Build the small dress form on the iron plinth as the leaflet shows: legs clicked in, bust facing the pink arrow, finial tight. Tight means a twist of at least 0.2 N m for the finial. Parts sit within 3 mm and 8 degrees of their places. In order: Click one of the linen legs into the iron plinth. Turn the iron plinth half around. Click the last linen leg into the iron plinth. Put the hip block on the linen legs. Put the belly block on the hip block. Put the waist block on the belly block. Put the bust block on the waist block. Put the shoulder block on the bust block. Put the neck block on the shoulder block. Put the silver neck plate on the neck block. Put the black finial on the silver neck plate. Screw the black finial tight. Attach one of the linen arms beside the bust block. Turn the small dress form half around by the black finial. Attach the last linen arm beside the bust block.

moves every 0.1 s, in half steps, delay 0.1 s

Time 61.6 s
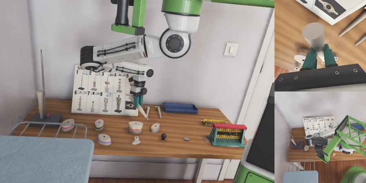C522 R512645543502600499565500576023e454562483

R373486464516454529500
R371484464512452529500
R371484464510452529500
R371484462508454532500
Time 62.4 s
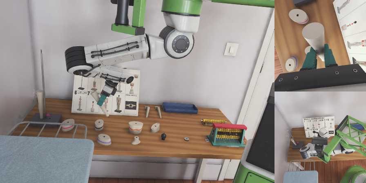C522 R460639528460592502505500600023e450557452

R381486458494458532500e498494502
R387490459492464531500e499498508
R391492459490470529500e499502512
R397496461490474529500e499502516
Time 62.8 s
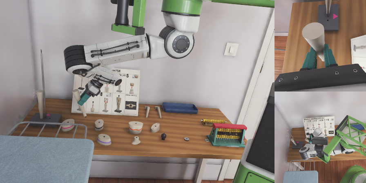C522 R431635517440578482470500596023e450556451

R403498462488476529500
R416498465488480525500
R428500471489484519500
R449500479493490514500
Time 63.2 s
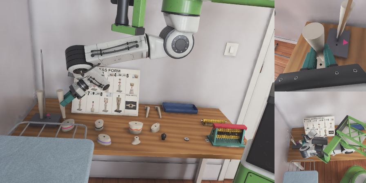C522 R410635509431563464453500588023e450557455

R469500488495494508500
R486500495496498504500
hold
hold
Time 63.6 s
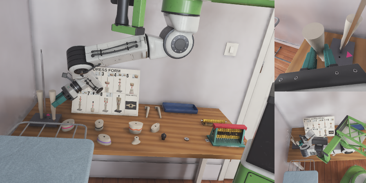C522 R402635505429556457449500586023e450558458

hold
R495500510
R489502523
R480504539
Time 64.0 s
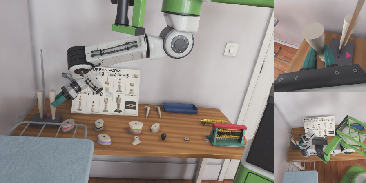C522 R401635506429556458449500586023e450558458

R473506548
R471508550
R473508542
R476508528502500500500
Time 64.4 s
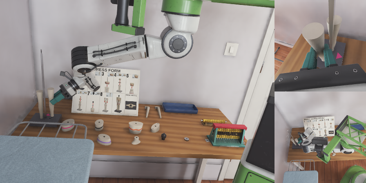C522 R395637517429556457449500586023e451560468

R479508513
R484506505
R490504503
R496502502
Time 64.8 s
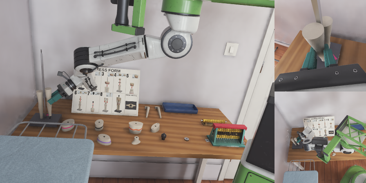C522 R391639520429556457448500586023e452562473

hold
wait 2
R500500498
R500504496
R500508496
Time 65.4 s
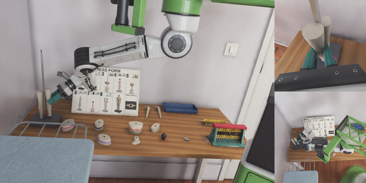C522 R391639520429556458448500586023e452562474

R500510498
R500510500
R500512500
R500510500
